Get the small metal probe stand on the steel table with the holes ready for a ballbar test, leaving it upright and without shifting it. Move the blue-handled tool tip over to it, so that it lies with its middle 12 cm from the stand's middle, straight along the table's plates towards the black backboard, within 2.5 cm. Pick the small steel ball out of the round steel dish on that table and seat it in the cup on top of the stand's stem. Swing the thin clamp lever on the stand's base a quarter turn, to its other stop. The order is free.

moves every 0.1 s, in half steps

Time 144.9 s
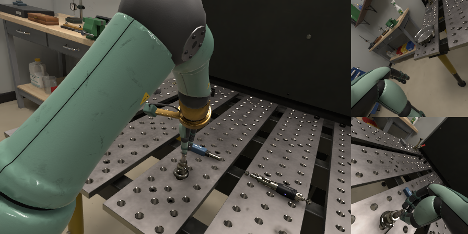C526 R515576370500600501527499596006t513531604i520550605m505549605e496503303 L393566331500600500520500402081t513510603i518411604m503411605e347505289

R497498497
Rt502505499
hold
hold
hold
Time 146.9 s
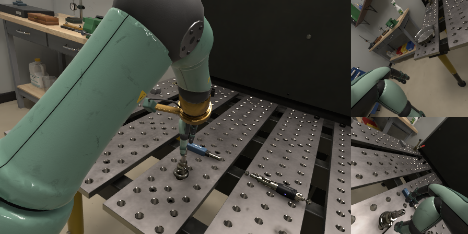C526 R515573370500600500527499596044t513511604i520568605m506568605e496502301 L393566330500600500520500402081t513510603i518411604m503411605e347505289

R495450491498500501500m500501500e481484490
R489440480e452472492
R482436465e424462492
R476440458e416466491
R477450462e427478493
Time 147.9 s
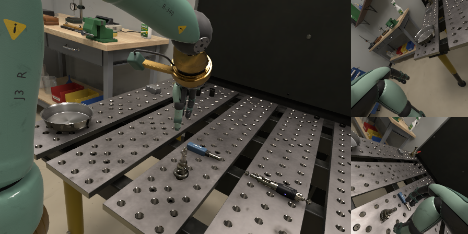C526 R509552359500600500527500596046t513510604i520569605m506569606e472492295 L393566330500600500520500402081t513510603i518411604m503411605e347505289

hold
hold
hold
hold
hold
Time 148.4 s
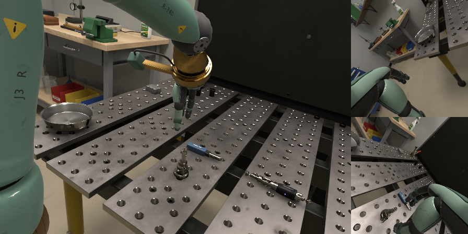C526 R509552359500600500527500596046t513510604i520569605m506569606e472492295 L393566330500600500520500402081t513510603i518411604m503411605e347505289

hold
hold
hold
hold
hold
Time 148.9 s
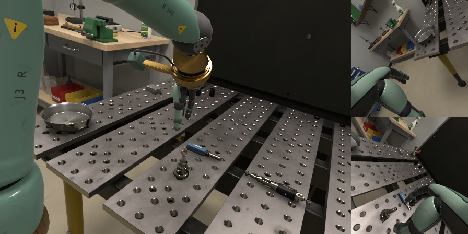C526 R509552359500600500527500596046t513510604i520569605m506569606e472492295 L393566330500600500520500402081t513510603i518411604m503411605e347505289

hold
hold
hold
hold
hold
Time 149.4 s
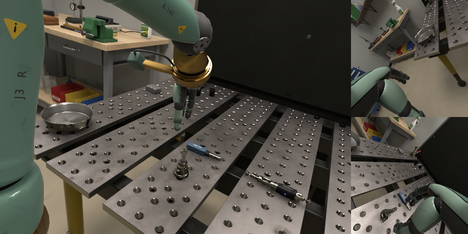C526 R509552359500600500527500596046t513510604i520569605m506569606e472492295 L393566330500600500520500402081t513510603i518411604m503411605e347505289

hold
hold
hold
hold
hold
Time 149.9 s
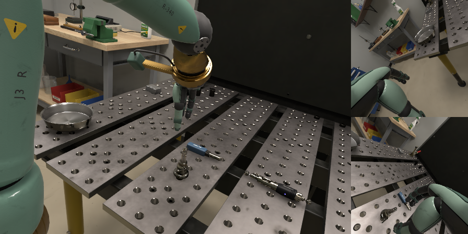C526 R509552359500600500527500596046t513510604i520569605m506569606e472492295 L393566330500600500520500402081t513510603i518411604m503411605e347505289

hold
hold
hold
hold
hold
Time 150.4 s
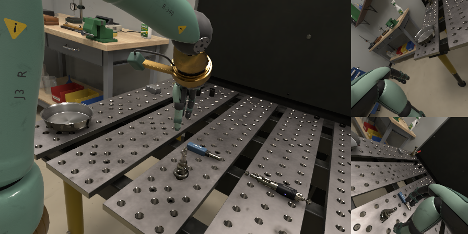C526 R509552359500600500527500596046t513510604i520569605m506569606e472492295 L393566330500600500520500402081t513510603i518411604m503411605e347505289

hold
hold
hold
hold
hold
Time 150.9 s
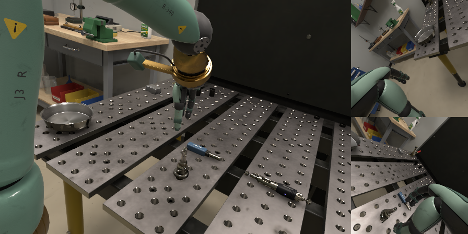C526 R509552359500600500527500596046t513510604i520569605m506569606e472492295 L393566330500600500520500402081t513510603i518411604m503411605e347505289

done
